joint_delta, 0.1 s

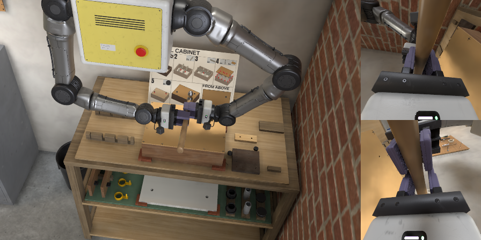R joints -13 68 -74 107 -7 52 97, 41 -222 271, 1 100 0, 2 0 100, 31. L joints -5 9 -92 92 19 7 67, -11 -230 270, 0 -100 0, -1 0 -100, 26. Torso joints 614. Base. Camera -1106 -268 1416, 69 4 -73, 11 -99 5

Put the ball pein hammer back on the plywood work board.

R500500500500500501500469 L500500500500497500497474 B500500500
